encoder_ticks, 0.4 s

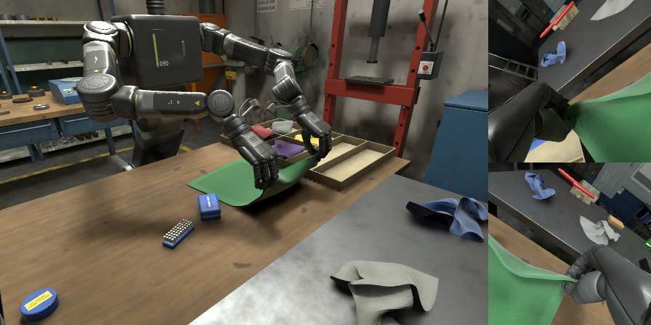R joints 65 27 -74 74 40 -55 56, 631 -113 919, 6 14 -99, 100 1 7, 0, tips 16 43 123, 17 58 126, 5 55 125, -13 50 122, -28 53 109. L joints 73 21 -87 70 37 -62 61, 637 113 916, 7 10 -99, -100 0 -7, 0, tips 15 -46 122, 18 -58 126, 3 -53 124, -13 -50 122, -27 -52 109. Torso joints 370. Base. Camera 1051 -616 1272, -64 64 -42, 71 70 -2
2783,2355,1206,2894,2498,1426,2688,0,16,43,123,17,58,126,5,55,125,-13,50,122,-28,53,109,2874,2292,1055,2849,2468,1348,2742,0,15,-46,122,18,-58,126,3,-53,124,-13,-50,122,-27,-52,109,370,0,0,2048

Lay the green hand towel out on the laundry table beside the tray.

2722,2356,1207,2893,2315,1523,2788,0,19,69,110,20,39,119,5,48,122,-13,50,122,-28,53,109,2825,2288,1039,2851,2290,1402,2860,0,18,-67,110,19,-39,118,4,-47,121,-13,-50,122,-27,-52,109,370,0,0,2048
